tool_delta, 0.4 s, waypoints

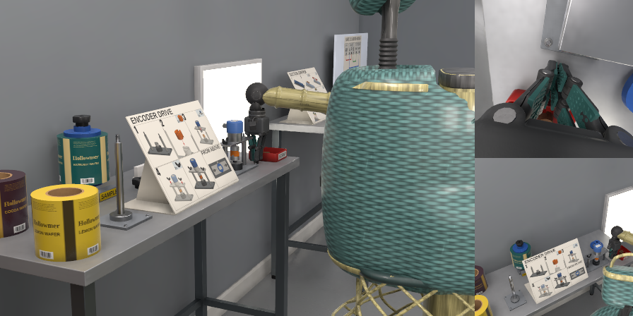R 70 489 2352, -1 100 0, -86 -1 51, 3. Camera 519, 0 21 98, 100 0 0

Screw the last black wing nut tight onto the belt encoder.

R501500494501501499497
